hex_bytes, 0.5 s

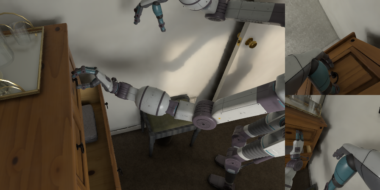R 35 516 884, 0 100 0, -87 0 50, 119, tips 21 -14 152, 30 130 154, 6 130 155. L -316 703 699, -96 -3 -26, -3 100 -1, 65, tips 20 -11 153, 30 -97 154, 6 -97 154. Camera 1063, 0 76 65, 100 0 0

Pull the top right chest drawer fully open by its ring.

7FF8008008008008000008008008008008008008008008007FF7B87618008008009908097B1801800800800800800800
